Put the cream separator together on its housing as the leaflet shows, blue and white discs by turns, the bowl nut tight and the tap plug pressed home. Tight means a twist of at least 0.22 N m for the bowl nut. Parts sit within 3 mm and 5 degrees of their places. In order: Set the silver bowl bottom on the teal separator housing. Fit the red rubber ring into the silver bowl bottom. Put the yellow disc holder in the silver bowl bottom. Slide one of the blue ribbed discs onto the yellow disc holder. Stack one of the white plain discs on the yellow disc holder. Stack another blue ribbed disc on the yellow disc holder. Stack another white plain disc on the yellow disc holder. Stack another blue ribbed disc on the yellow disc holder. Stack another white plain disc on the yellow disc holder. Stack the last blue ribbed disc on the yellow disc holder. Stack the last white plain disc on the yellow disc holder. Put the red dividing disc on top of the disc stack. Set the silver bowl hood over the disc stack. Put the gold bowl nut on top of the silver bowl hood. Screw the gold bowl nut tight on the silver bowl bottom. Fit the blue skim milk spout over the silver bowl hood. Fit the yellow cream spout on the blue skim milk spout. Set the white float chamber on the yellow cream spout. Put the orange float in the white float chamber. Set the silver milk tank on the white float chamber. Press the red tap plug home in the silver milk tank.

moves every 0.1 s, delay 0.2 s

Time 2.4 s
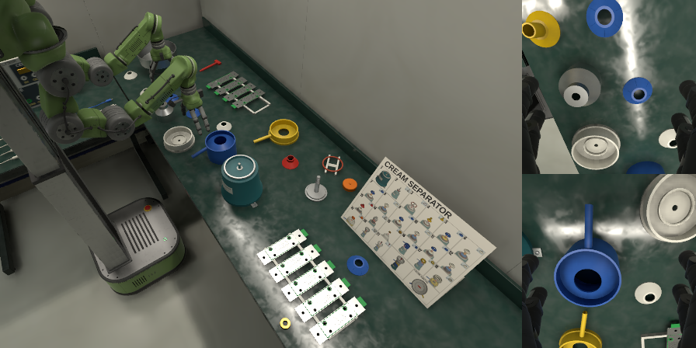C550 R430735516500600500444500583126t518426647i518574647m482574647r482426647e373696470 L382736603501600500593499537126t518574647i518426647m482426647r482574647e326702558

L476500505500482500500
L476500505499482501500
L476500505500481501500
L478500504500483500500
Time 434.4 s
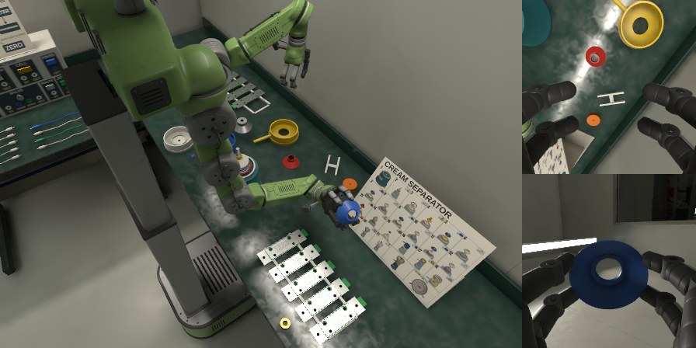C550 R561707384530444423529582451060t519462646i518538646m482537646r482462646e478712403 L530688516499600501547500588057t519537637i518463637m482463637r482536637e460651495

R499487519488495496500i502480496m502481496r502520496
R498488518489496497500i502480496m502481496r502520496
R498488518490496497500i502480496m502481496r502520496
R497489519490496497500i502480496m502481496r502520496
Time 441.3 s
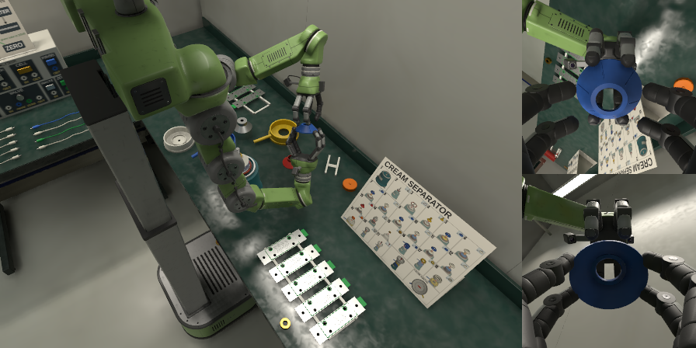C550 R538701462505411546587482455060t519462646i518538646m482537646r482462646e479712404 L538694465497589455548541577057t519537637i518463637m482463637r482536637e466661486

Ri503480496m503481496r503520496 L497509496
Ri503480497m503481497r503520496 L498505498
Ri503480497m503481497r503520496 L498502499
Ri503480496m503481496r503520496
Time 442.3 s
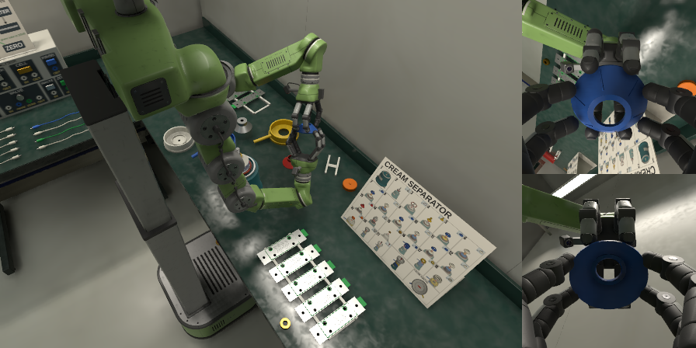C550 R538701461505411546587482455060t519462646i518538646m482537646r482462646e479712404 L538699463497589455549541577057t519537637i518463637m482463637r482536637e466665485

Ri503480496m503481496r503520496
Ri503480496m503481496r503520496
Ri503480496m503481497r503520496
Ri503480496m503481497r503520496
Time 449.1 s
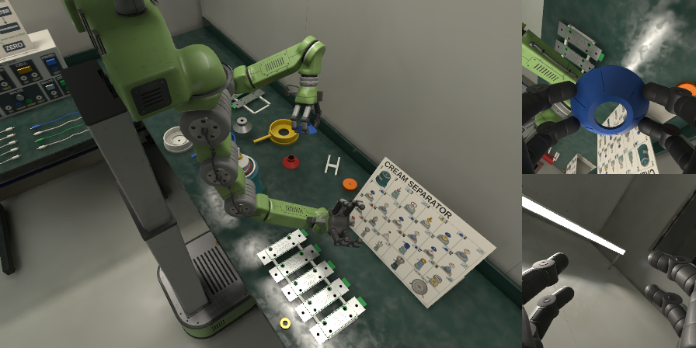C550 R561699366519419444485554417074t519455646i518545646m482545646r482455647e482711399 L537701463497590456549539578056t519536637i518464637m482465636r482537637e464666485

R485510466513513502500 L484506506508503499500t500494498r500490498
R485510467513513502500 L484507506508503499500
R483512466514513502500 L484508507508503499500
R481513467514513502500 L483509507508502499500
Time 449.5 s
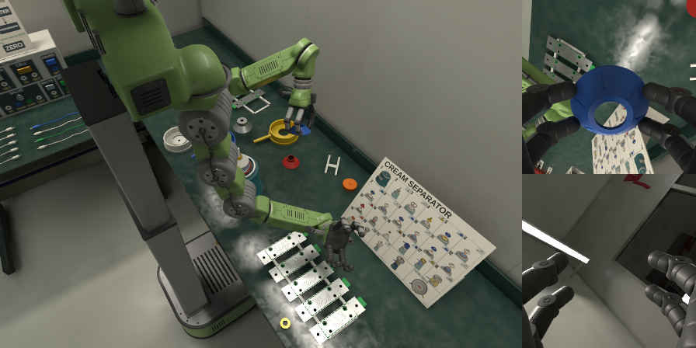C550 R555703350508431429468566432074t519455646i518545646m482545646r482455647e482711398 L531703465498594466552530580056t519536637i518464637m482465636r482537637e459667483

R479513469515513502500 L483509507508502499500
R479513473514512502500 L483508507508503499500
R479513476513511501500 L483508507508503500500
R479515477514510501500 L483507506509502500500
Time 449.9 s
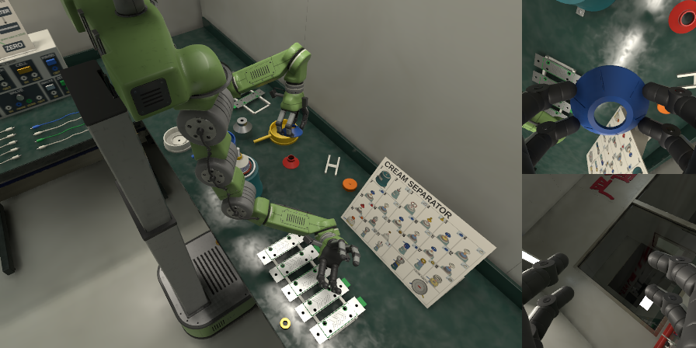C550 R548709336496446416455576453074t519455646i518545646m482545646r482455647e481711397 L525707468499597477555520581056t519536637i518464637m482465636r482537637e452669482

R478516476515511501500 L483507506509502499500
R476519476516512500500 L483507505509503499500e485510496
R475521478516512500500 L483507503508503499500
R475522481516511500500 L484506501507502499500e487511497
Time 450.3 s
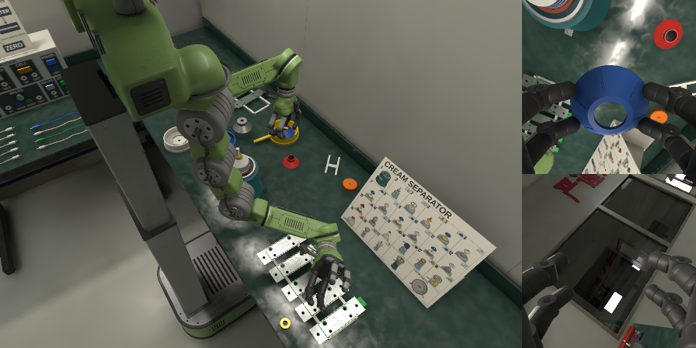C550 R539716325483463409448582476074t519455646i518545646m482545646r482455647e480711397 L519710471499599489558510581056t519536637i518464637m482465636r482537637e445670480

R476520484516510500500 L485504501506502499500
R476520487516510499500 L482506501504503500500
R477519488515509499500 L479506501501503501500e483508501
R477516489516509498500e499496498 L477507499500503501500
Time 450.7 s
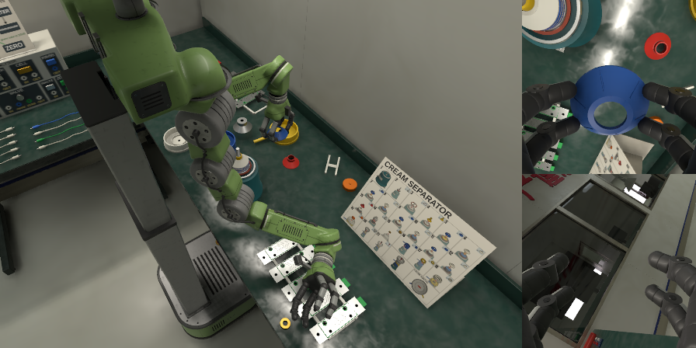C550 R529726316468483407446584504074t519455646i518545646m482545646r482455647e479712396 L512713472501600499561500579056t519536637i518464637m482465636r482537637e439675479

R478513491517509498500 L477506498500504500500
R479511493517509497500 L477505497500504500500e480507501
R479513495516508497500 L476506496500503501500
R481511497516507496500 L477504495500503501500
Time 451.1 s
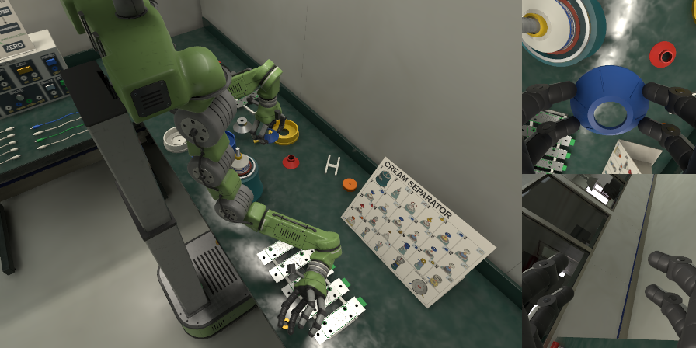C550 R520734312456505410449581530074t519455646i518545646m482545646r482455647e478711395 L504715472501600500565499576056t519536637i518464637m482465636r482537637e431677479

R481512500516507496500 L477504495500503500500
R482513502517507495500 L477505495500504500500
R483513503517507495500 L477506494i501509498m501507499r501491498
R485513504516507494500 L478505494500503501500
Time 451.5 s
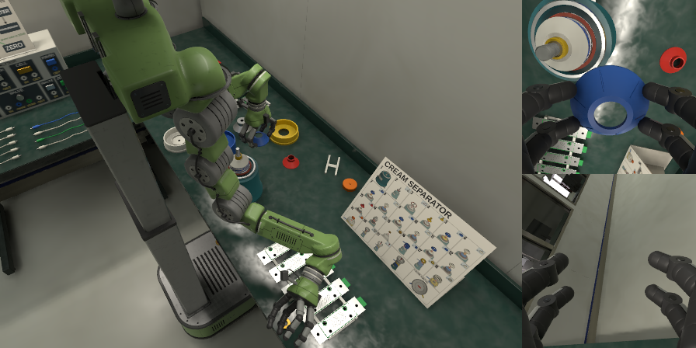C550 R512740310448527419457573553074t519455646i518545646m482545646r482455647e476711395 L495718470501600501568499573056t519536637i518464637m482465636r482537637e422680480

R487513505516506494500 L479505495
R490513506516505493500 L481503496
R491514507516505492500 L481502495
R493514508515505491500 L482502496
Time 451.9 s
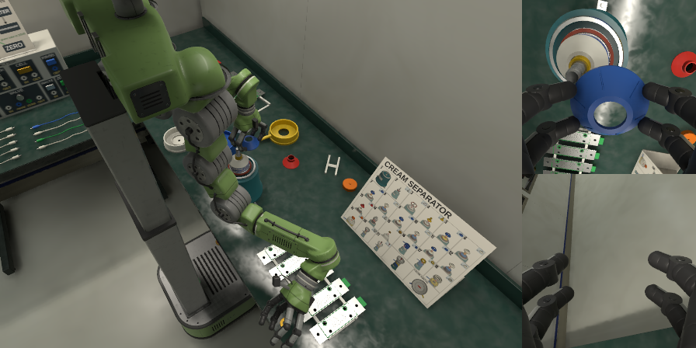C550 R506747312444549434468561572074t519455646i518545646m482545646r482455647e475711395 L486720467501600501571499570056t519536637i518464637m482465636r482536637e414682481

R496513509515505491500 L483502496
R498514511515504490500 L486500497
R499514511515503489500 L489500498
R501514511515503488500 L494503499
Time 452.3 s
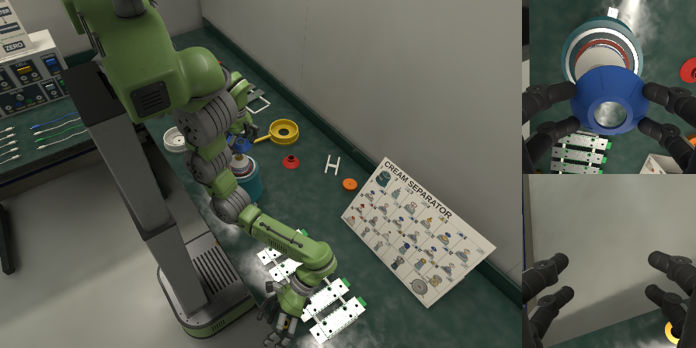C550 R503753316447569451480547586074t519455646i518545646m482545646r482455647e475710394 L479721465500600501571499570056t519536637i518464637m482465636r482536637e408683483

R503512510514503488500 L497507499
R505512510513503487500 L499509500
R507512511512503486500 L500510501
R510510511512502485500 L500513501
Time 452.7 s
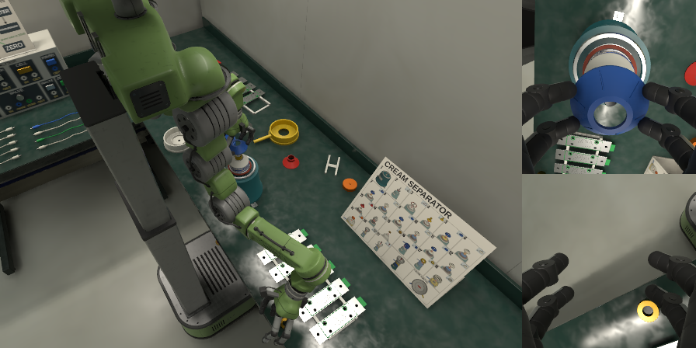C550 R504760321457585469490530595074t519455646i518545646m482545646r482455647e475710393 L476722464500600501571499570056t519536637i518464637m482465636r482536637e406684483

R512508510512502485500 L500515500
R513506508510501485500 L500516500i501509498m501507499r501491498
R513505506509501485500 L499516500i501509498m501507499r501491498
R514503505509501484500 L499515501i501509498m501507499r501491498
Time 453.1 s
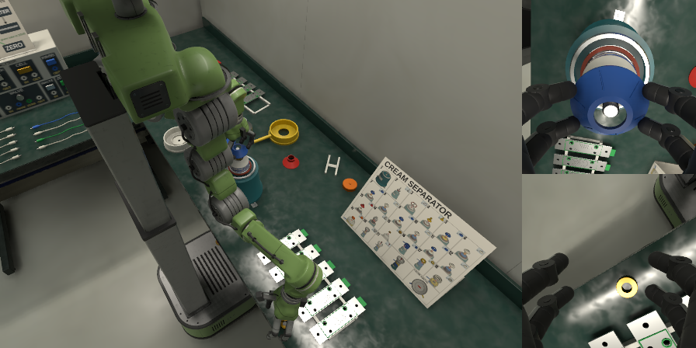C550 R509765326475596486498514599074t519455646i518545646m482545646r482455647e474710392 L476727464500600501571500570056t519536637i518464637m482465636r482536637e405687483

R515501504508501484500 L500513501i501509498m501507499r501491498
R510499503505501489500 L500508500i501509498m501508499r501491498
Li501509498m501508499r501491498
L499500501i501509497m501508498r501491497
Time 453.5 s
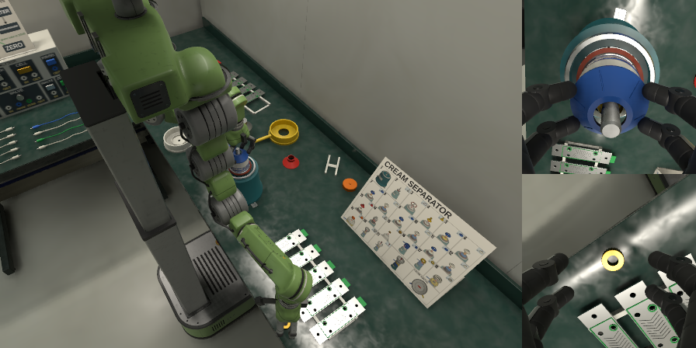C550 R516766328496600499501501600074t519455646i518545646m482545646r482455647e474710392 L476734464500600501571500570056t519536637i518464637m482465637r482536637e405691483

Li501509497m501508498r501491497
Li501509497m501508498r501491497
L499502501i501509497m501508498r501491497
L498504501i501509498m501508498r501491498
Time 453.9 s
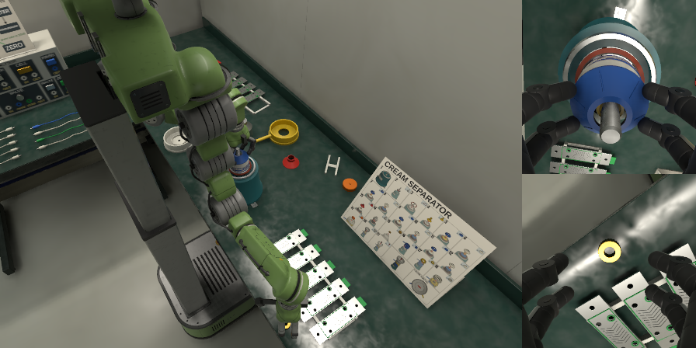C550 R517766328500600501501499600074t519455646i518545646m482545646r482455647e473711392 L477735464500600501571500570056t519536637i518464637m482465637r482536637e405692483

L499506501i501509498m501508499r501491498
L499507501i501509498m501508499r501491498
L499507501i501509498m501508499r501491498
L499507501i501509498m501508498r501491498
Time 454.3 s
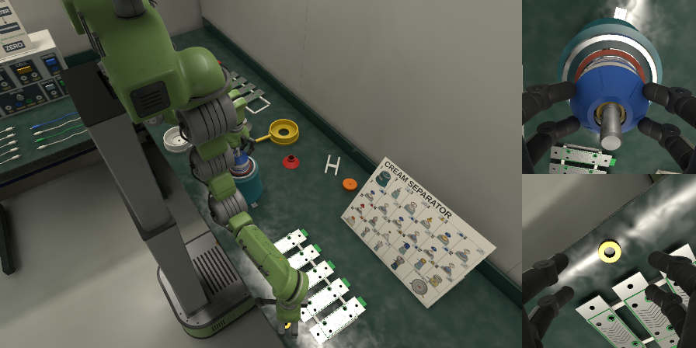C550 R517766328500600501501499600074t519455646i518545646m482545646r482455647e473711392 L476736464500600501571500570056t519536637i518464637m482465637r482536637e404692484

Li501509498m501508498r501491498
Li501509498m501508498r501491498
Li501509498m501508498r501491498
Li501509498m501508498r501491498
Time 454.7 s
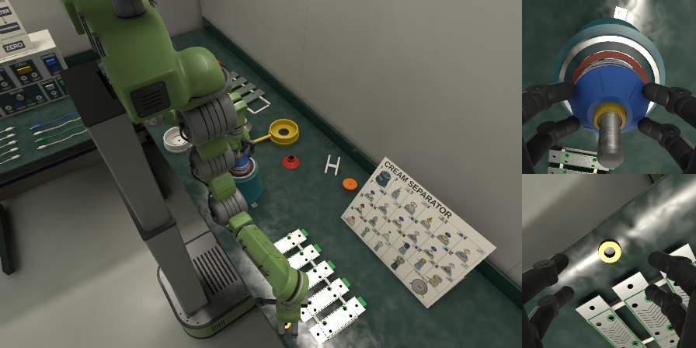C550 R517766328500600501501499600074t519455646i518545646m482545646r482455647e473711392 L476739465500600501571500570056t519536637i518464637m482464637r482536637e404694484

Li501509498m501508498r501491498
Li501509498m501508498r501491498
L499500501i501509498m502508498r502491498
Li502509498m502508498r502491498
Li502509498m502508498r502491498
L499500501i502509498m502508498r502491498
Li502509498m502508498r502491498
Li502509498m502508498r502491498
L499500501t500497499i501505499m501504499r501495499
Lt500501500i500501500m500501500r500499500
Lt500501501i500499501m500499501r500501501
Lt500502503i500498503m500498503r500502503
Lt500502504i500497504m500498504r500503504
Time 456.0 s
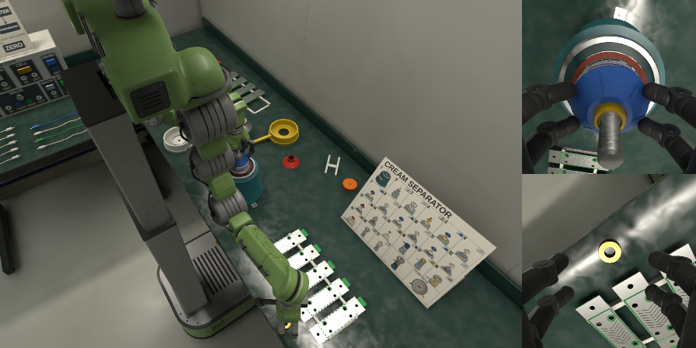C550 R517766328500600501501499600074t519455646i518545646m482545646r482455647e473711392 L476739465500600501571500570057t519536637i518464637m482464637r482537637e404694484

Lm500498503
Lm500499501r500500501
hold
L499498501t500501500
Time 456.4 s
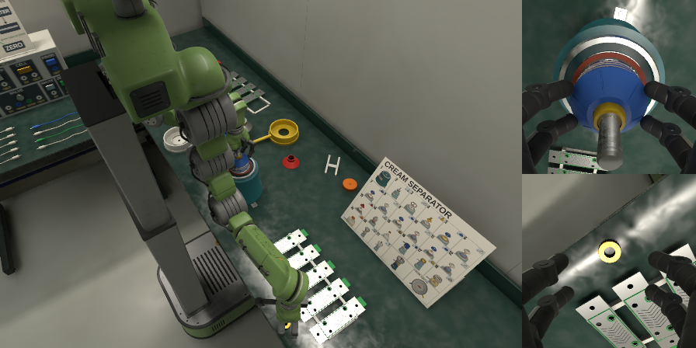C550 R517766328500600501501499600074t519455646i518545646m482545646r482455647e473711392 L476739465500600501571500570062t519539641i518460641m482461641r482540641e404694484

L499494500
L500492500m500499500
L500491500
L499493501t499500500
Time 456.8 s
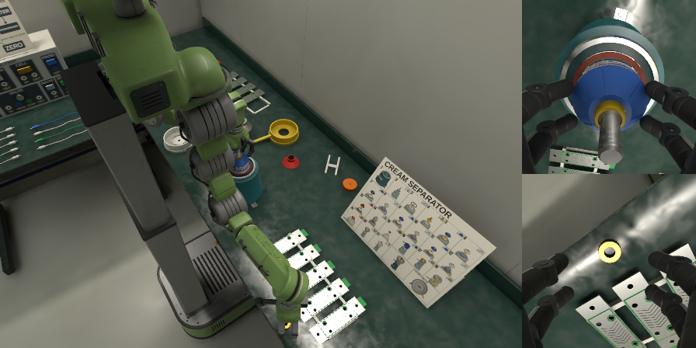C550 R517766328500600501501499600074t519455646i518545646m482545646r482455647e473711392 L476737465500600500571500570063t519539641i518460641m482461641r482539641e404693484

hold
hold
hold
Re499494501 L499492501t500497497i500501500m500501500
